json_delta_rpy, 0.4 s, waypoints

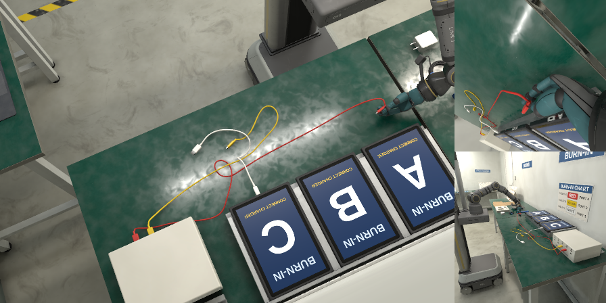R 513 -83 841, -12 -99 0, 11 -2 -99, 0, tips 5 44 98, 18 40 102, 8 47 105. Base. Camera 877 -634 2081, -33 7 -94, 40 91 -7

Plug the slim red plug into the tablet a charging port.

{"arm": {"position": {"x": 28.4, "y": 5.0, "z": -12.0}, "rotation": {"roll": 0.4, "pitch": 10.6, "yaw": 14.1}, "grip": 0.01, "thumb": {"thumb_x": 9.1, "thumb_y": 6.1, "thumb_z": -1.9}, "index": {"index_x": 0.1, "index_y": -3.0, "index_z": -0.3}, "middle": {"middle_x": -3.6, "middle_y": -10.4, "middle_z": -4.4}}}
